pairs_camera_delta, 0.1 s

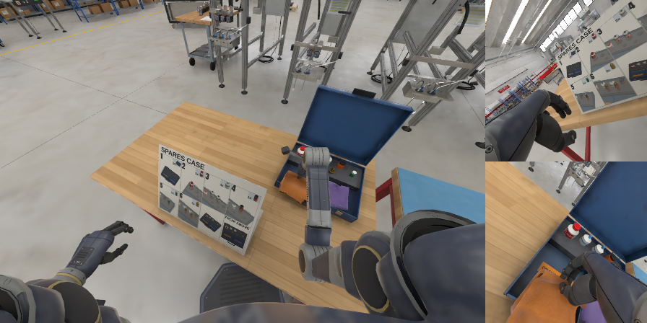R 258 67 731, -8 72 69, 50 -56 66, 0, tips 16 42 122, 23 56 124, 6 54 123, -10 43 56, -22 42 51. L -369 244 509, 3 23 97, -7 97 -22, 31, tips 15 -24 124, 23 -69 125, 7 -70 125, -10 -40 66, -21 -39 59. Base. Head -8 52. Camera 690, 0 -62 -79

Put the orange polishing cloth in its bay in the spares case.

R: position x=+2 y=+1 z=+5 rotation rx=-0.1 ry=+0.0 rz=+0.0 thumb thumb_x=+0 thumb_y=+10 thumb_z=-4 index index_x=-1 index_y=-5 index_z=-2 middle middle_x=+0 middle_y=-4 middle_z=-2 ring ring_x=+0 ring_y=+0 ring_z=+0 little little_x=+0 little_y=+0 little_z=+0 | L: position x=+0 y=+0 z=+0 rotation rx=+0.1 ry=+0.0 rz=+0.0 grip=+1 thumb thumb_x=+0 thumb_y=+0 thumb_z=+0 index index_x=+0 index_y=+0 index_z=+0 middle middle_x=+0 middle_y=+0 middle_z=-1 ring ring_x=+0 ring_y=+0 ring_z=+0 little little_x=+0 little_y=+0 little_z=+0 | base forward=+0 left=+0 turn_left=+0.0 | head pan=-0.1 tilt=+0.0
